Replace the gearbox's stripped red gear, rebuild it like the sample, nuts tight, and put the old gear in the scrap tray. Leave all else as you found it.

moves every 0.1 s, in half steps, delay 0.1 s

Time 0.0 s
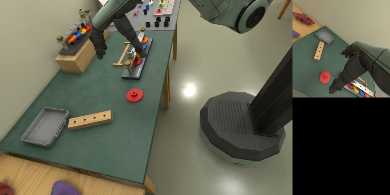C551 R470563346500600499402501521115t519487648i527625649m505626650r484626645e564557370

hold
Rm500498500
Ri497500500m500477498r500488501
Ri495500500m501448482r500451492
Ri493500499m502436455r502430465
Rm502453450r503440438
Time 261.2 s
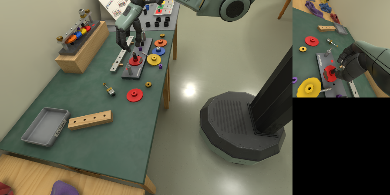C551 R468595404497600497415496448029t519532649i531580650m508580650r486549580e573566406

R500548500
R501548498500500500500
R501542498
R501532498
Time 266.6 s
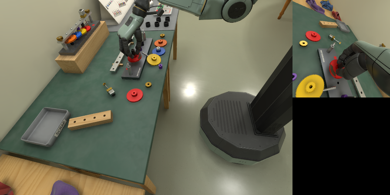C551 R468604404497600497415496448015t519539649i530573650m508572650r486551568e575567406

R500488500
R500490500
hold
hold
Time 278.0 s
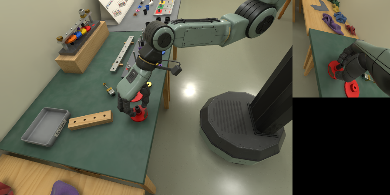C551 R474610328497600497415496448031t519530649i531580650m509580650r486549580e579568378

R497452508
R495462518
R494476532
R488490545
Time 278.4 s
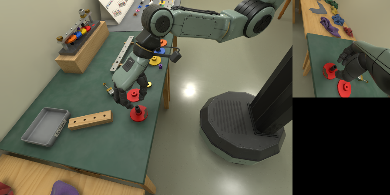C551 R473601331497600497415495448030t520532649i531580650m509580650r486549580e577568379

R485500552
R483500556
R486498555
R489504550
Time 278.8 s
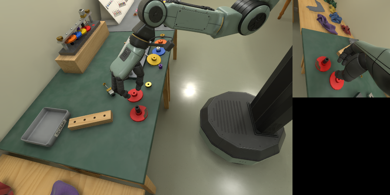C551 R470600343497600497415496448030t520532649i531580650m509580650r486549580e576567383

R492514542
R495528530
R498538518
R500544507
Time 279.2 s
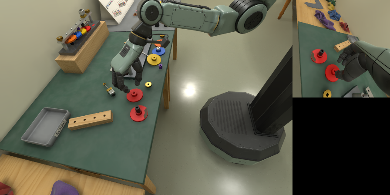C551 R468605351497600497415496447030t520532649i531580650m509580650r486549580e576568386

R499540502
R500530500
R500520500
R500510500
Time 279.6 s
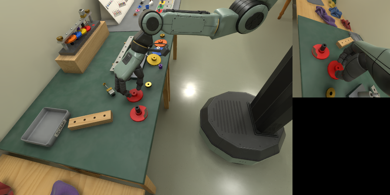C551 R468613352497600497415496447030t520532649i531580650m509580650r486549580e577569387

hold
R500500500
hold
Rt500502500i500498500m500498500
R498502499t500504499m500499500r500500499
R498506499t500508498i500497499m499497499r500500497
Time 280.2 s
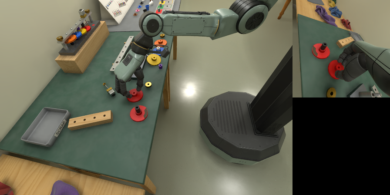C551 R468614352497600497415496448028t520533649i531580650m509580650r486549580e578569387

R498508499t500502500i500499500m499500500r500499500
R500506500t500498500r500500501
R500504500t500496501i500501501m500500501
R500504500
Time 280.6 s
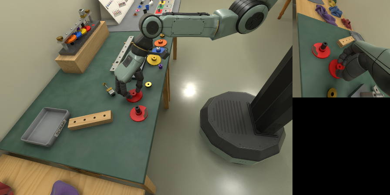C551 R468615351497600497415496447024t520535648i531578650m508579649r486548579e577569387

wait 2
Rt500501501i500497500m500498500
Rt500505501i500494500m500495500
Rt500505500i500493500m500495500
Rt500507500i500493500m500495500
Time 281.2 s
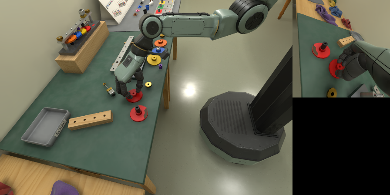C551 R468615351497600497415496447022t520535649i531576650m508576650r486549580e577569387

Rt500507499i500499499m500495500
Rt500502500m500494500
Rt500505499i499494499m500499499
Rt500508498i499491499m500497498r500500498
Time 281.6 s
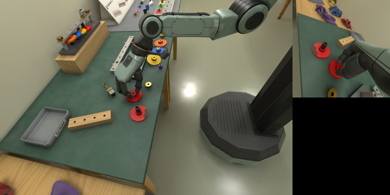C551 R468615351497600497415496448016t520538650i531574650m508572651r486549580e577568387

Rt501512496i499490498m500496497r500500496
hold
Ri499493498r500500496
Rr500500497
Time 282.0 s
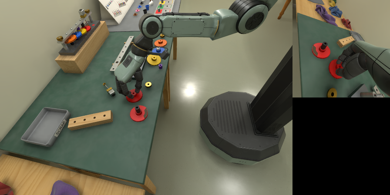C551 R468615351497600497415496448014t519539649i532572651m508571650r486549576e577569387

Rr500500497
R500500500r500501497
R500494500
R503486499r500501497
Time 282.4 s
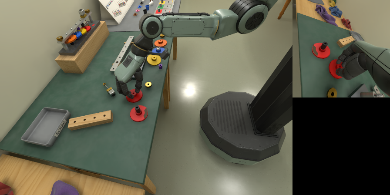C551 R468615351497600497415496448014t519539649i532572651m508571650r486549572e577569387

R502474501
R503466507r500501497
R505464515
R508468524
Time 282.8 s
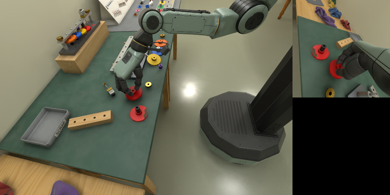C551 R468610352497600497415495448014t519539649i532572651m508572650r486550569e577569387

R511472534
R514474540
R513474542
R512474541t503511497i498492497r500501499
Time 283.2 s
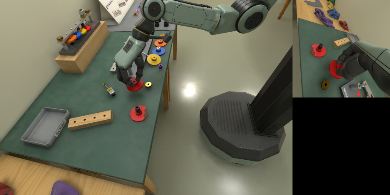C551 R471604359496600497415495448014t519539649i532572651m508572650r486551568e579570390

R513476542
R515478543
R512480544
R508480543
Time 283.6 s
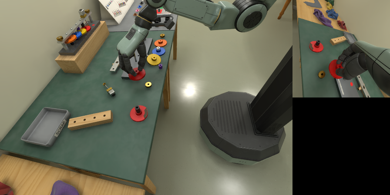C551 R474598368496600497415495448014t520539649i532572651m508571650r486552567e581570393

R504482545
R502486549
R499490549
R496490550
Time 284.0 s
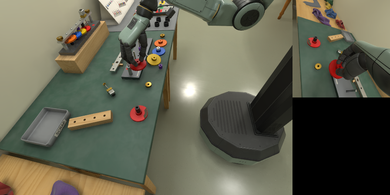C551 R475594379497600497415495448014t520539649i532572651m508571650r486552567e580570397

R494492549
R497492546
R494492546
R489492546
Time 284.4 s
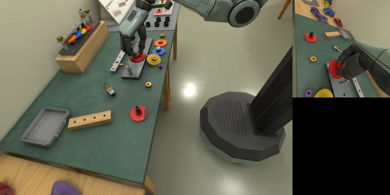C551 R474592389497600497415495447014t520539649i532572651m508571650r486552567e579569401

R482496543
R476498541
R476500537
R481504529
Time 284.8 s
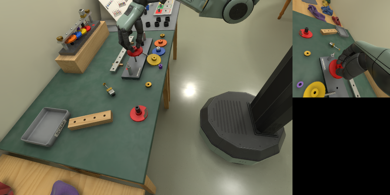C551 R471591399497600497415496447014t520539649i532572651m508571650r486552567e574567405

R489506517
R495508508
hold
hold
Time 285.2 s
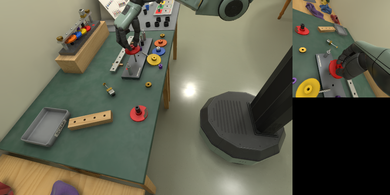C551 R468593404497600497415496447014t520539649i532572651m508571650r486552567e572565407

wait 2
R502502501
R502504504
R502506504
R502506501
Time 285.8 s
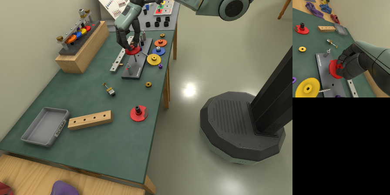C551 R468593404497600497415496447014t520539649i532572651m508571650r486552567e572565407

R500506500
R500506500
R500506500
R500506500
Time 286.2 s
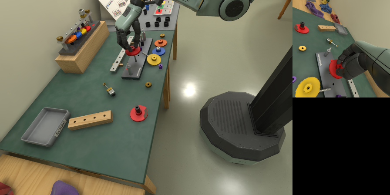C551 R468595404497600497415496448014t520539649i532572651m508571650r486552567e573565407

R500506500
R500500500
hold
hold
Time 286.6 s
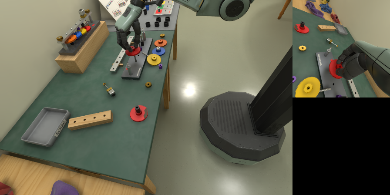C551 R468595404497600497415496448014t520539649i531571651m508571649r486552567e573565407

hold
hold
hold
R500500500
hold
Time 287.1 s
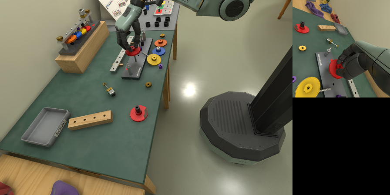C551 R468595404497600497415496448014t520539649i531571651m508571649r486552567e573565407

R503498499
R504500498
hold
hold
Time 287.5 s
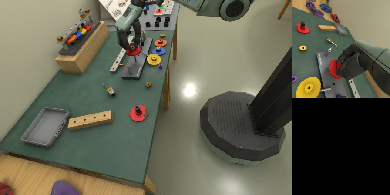C551 R468595404497600497415496448014t520539649i531571651m508571649r486552567e573566407

hold
R502500501
R502502501
R500502500
R498502499
R498502499
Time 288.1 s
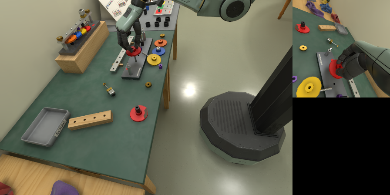C551 R468595404497600497415496448014t520539649i531571651m508571649r486552567e573566407

R500504500
hold
R502502501
R502504501
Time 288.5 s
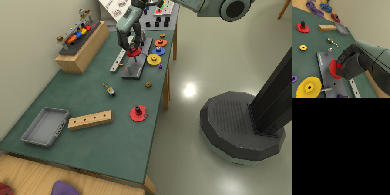C551 R468596404497600497415496448014t520539649i531571651m508571649r486552567e573566407

R502506501
R500506500
R499506502
R500506500
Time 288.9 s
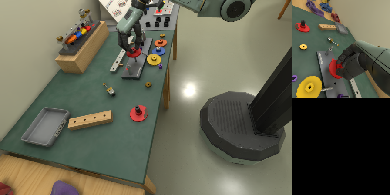C551 R469598404497600497415496448014t520539649i531571651m508571649r486552567e574566407

R500504500
hold
hold
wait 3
R500502500
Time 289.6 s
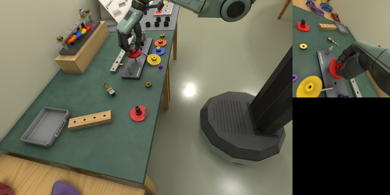C551 R469598404497600497415496448014t520539649i531571651m508571649r486552567e574566406

R500504500
R500508500
R500510500
R501510498
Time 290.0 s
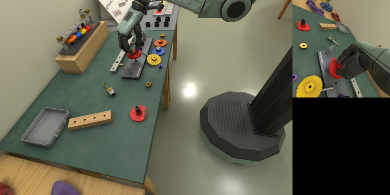C551 R468600404497600497415496447014t520539649i531571651m508571649r486552567e574566406

R501510498
R500512500
R500512500
R500512500
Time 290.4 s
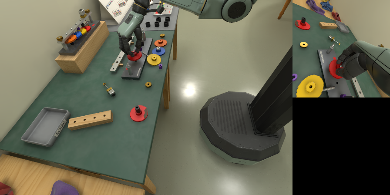C551 R468602404497600497415496448014t520539649i531571651m508571649r486552567e575567406

R500512500
R500512500
R500510500
R500510500
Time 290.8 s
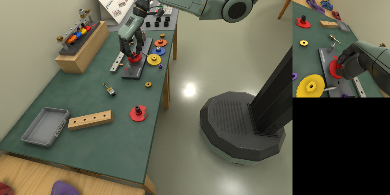C551 R468605404497600497415496448014t520539649i531571651m508571649r486552567e575567406

R500510500
R501512498
R501512498
R500510500t504511497m500497499
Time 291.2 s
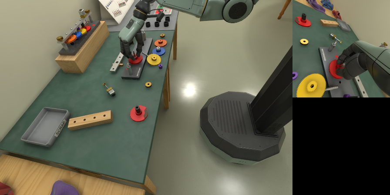C551 R468608404497600497415496447014t520539649i531571651m508571649r486552567e576567406

R500508500
R502506501
R502506501
R500504500
